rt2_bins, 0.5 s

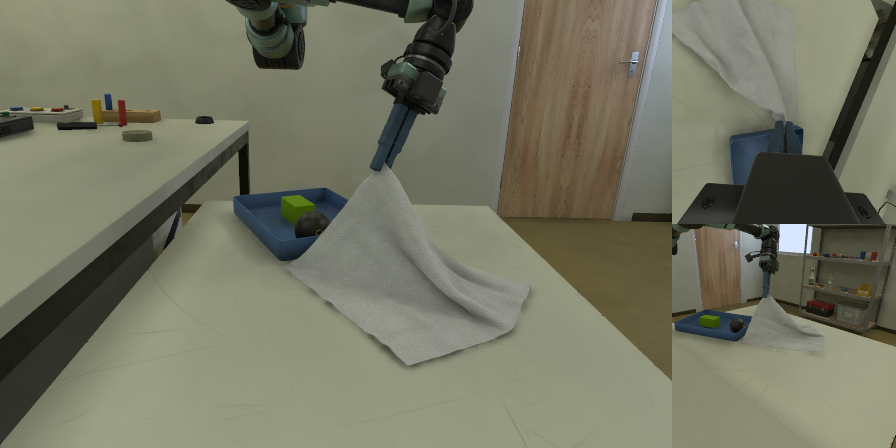R 476 182 872, 31 -39 -87, 31 -82 48, 2. Camera 1189 103 1019, -95 2 -32, 1 100 2

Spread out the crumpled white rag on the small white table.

0 130 125 125 180 155 154 254
